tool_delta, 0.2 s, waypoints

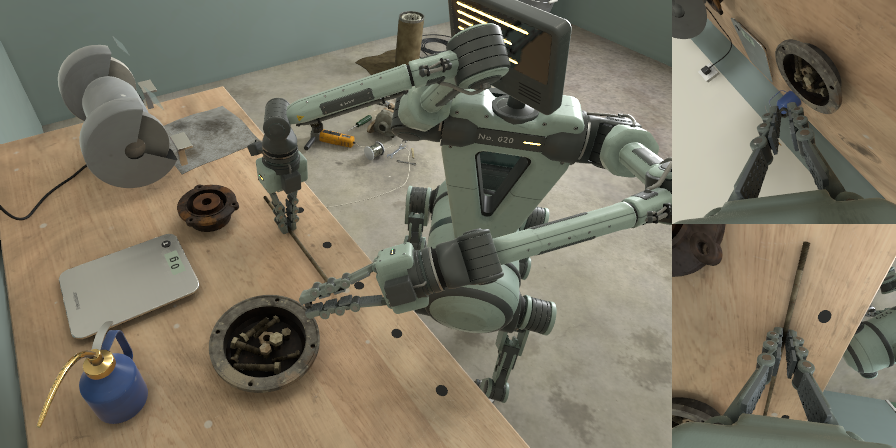R -100 696 725, 0 100 1, 86 0 51, 6. L -30 592 446, -91 41 0, 37 83 -41, 12. Camera 715, 0 69 72, 100 0 0

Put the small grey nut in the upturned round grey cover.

R500500499500499499494 L495502517491495534488
